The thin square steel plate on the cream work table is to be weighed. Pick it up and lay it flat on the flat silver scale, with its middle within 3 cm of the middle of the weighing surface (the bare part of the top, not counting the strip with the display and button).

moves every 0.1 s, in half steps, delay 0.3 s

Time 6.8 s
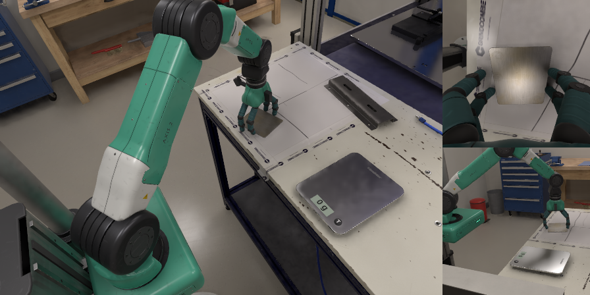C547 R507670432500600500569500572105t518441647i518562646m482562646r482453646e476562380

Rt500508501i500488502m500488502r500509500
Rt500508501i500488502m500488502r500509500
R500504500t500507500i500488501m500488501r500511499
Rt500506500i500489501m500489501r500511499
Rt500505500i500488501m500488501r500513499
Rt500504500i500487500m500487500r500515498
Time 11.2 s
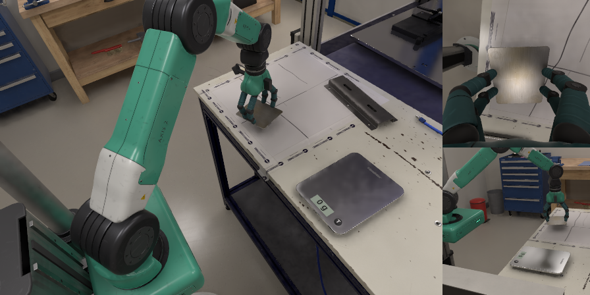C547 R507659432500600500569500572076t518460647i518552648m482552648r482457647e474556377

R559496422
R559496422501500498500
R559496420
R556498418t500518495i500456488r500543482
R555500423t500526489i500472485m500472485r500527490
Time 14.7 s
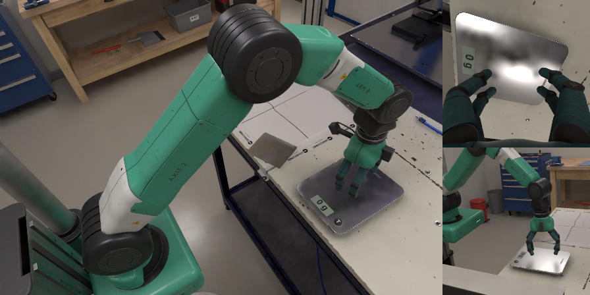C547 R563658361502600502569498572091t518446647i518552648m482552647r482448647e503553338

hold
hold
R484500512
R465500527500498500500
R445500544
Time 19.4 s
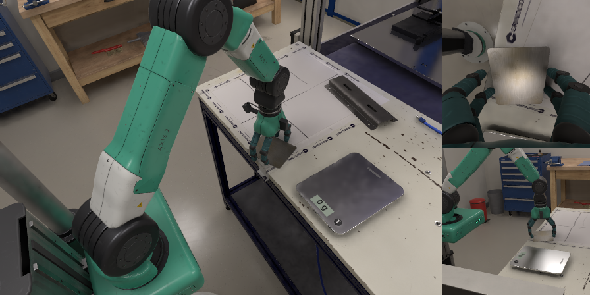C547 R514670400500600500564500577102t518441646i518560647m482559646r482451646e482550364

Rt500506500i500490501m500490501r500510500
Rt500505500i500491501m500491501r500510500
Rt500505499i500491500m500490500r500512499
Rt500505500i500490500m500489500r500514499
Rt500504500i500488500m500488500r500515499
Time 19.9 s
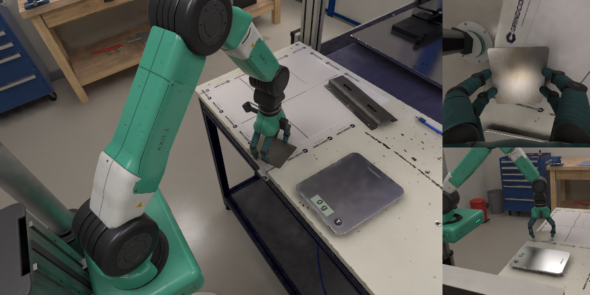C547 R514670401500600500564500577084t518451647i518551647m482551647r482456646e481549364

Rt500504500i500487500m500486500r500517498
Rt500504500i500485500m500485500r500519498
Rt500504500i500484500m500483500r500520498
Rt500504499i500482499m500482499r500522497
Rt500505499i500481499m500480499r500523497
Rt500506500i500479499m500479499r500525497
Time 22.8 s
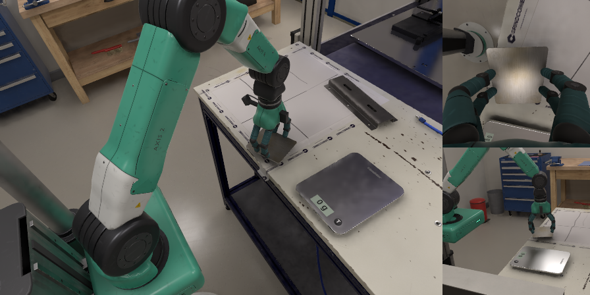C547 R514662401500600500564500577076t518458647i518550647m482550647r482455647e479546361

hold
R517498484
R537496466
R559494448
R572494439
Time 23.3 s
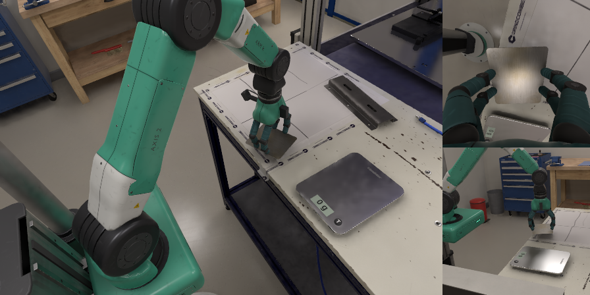C547 R514660401500600500564500577076t518458647i518550647m482550647r482455647e478545360

R579498435501500498500
R578500433
R576498434
R574494434
R577494436
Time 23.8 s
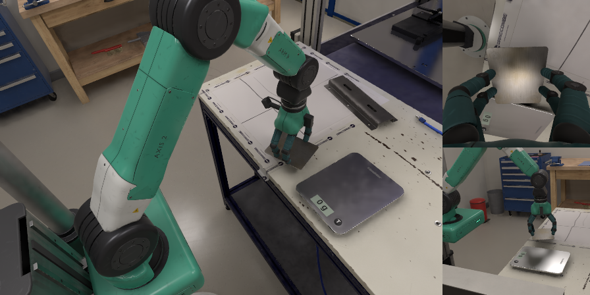C547 R529659388500600501564500577076t518458647i518550647m482550647r482455647e486545353

R577494438
R575494438501500498500
R569498444
R555510456
R540524470
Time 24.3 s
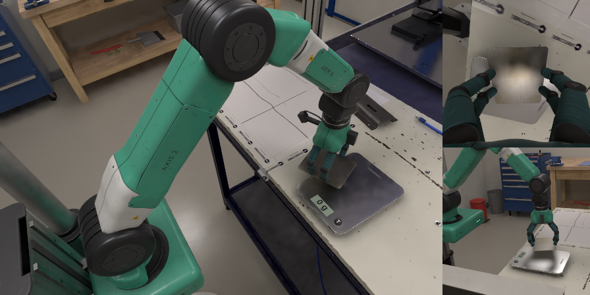C547 R550658372500600501564499577076t518458647i518550647m482550647r482455647e496549344

R521528485
R506524492
R500514498
R500508500
hold
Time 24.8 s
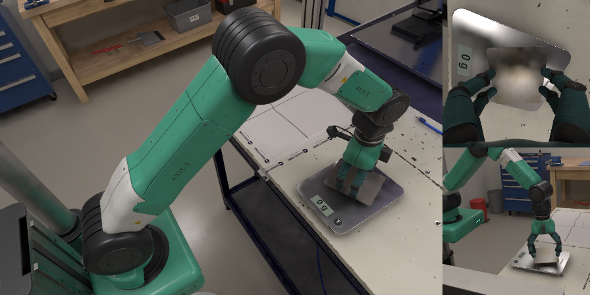C547 R563662362501600502564498577076t518458647i518550647m482550647r482455647e505555339

hold
R498498500
hold
hold
R500500500t500525496i500453490m500453490r500548486
Rt500506501i500477500m500477500r500523499
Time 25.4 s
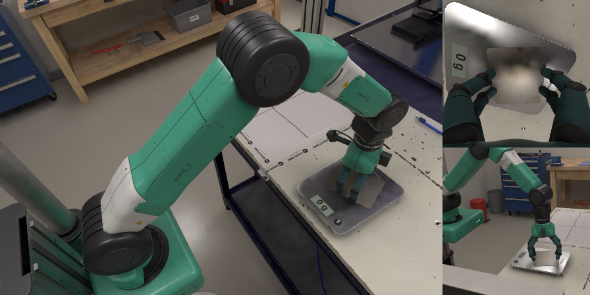C547 R563665362501600502564498577076t518458647i518550647m482550647r482455647e506556339

Rt500484501i500507501m500507501r500490502
Rt500478500i500519499m500519499r500478500
Rt500476498i500524497m500524497r500476498
Rt500484498i500515498m500515498r500480497
Rt500494499i500505499m500505499r500494498
Rt500499500m500499500r500501500
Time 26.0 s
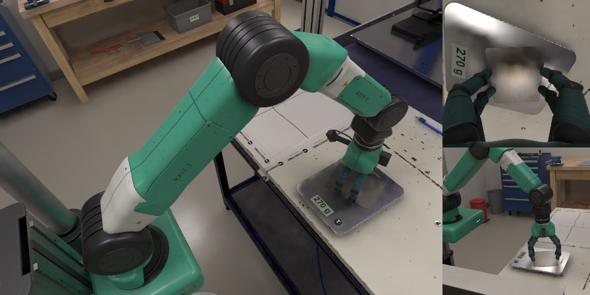C547 R563664362502600502564498577092t518445648i518553649m482554649r482448649e506556339

Rt500502500i500499500m500499500
hold
R500496500
R500488500
R500472502
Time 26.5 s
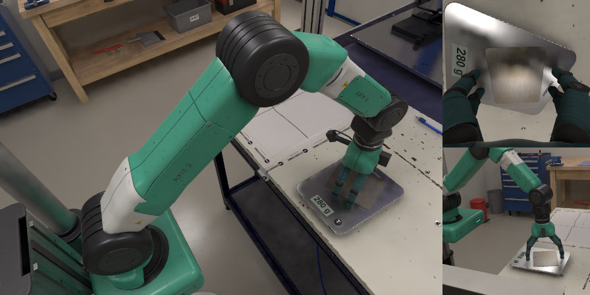C547 R563665362501600502564498577121t518431647i518568647m482568647r482432647e506556339

R499454502
R497430503
R494410499
R488400495
R482402492
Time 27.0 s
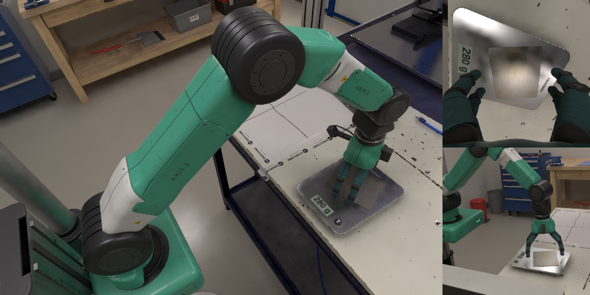C547 R563661362501600502564498577119t518432646i518568647m482568647r482432647e504554339

R484424494
R491462496
hold
R502502500
hold
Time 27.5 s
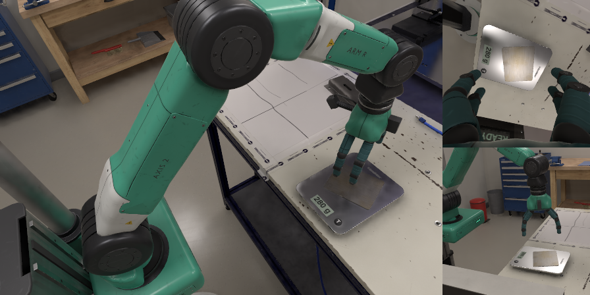C547 R559636361502600502564497577119t518432646i518568647m482568647r482432647e493543335

R500500500
hold
hold
hold
hold
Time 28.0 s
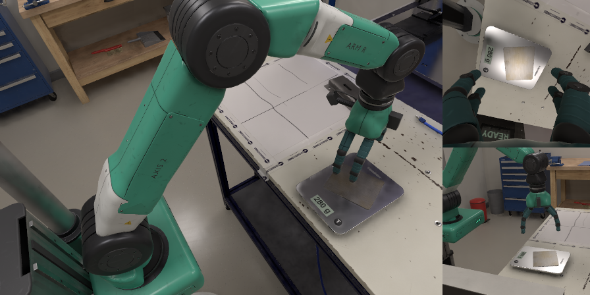C547 R559635360502600502564498577119t518432646i518568647m482568647r482432647e493543335

hold
hold
hold
hold
hold
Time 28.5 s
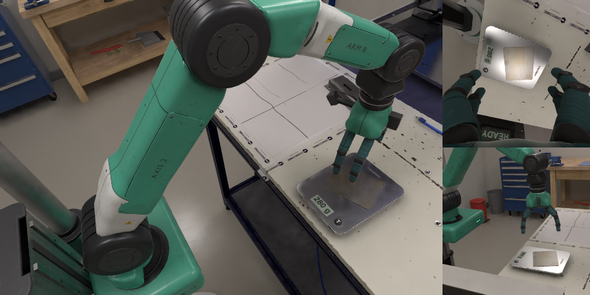C547 R559635361501600502564498577119t518432646i518568647m482568647r482432647e493543335

hold
hold
hold
hold
hold
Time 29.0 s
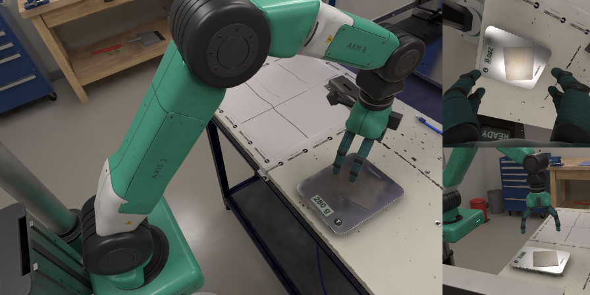C547 R559635361501600502564498577119t518432646i518568647m482568647r482432647e493543335

done
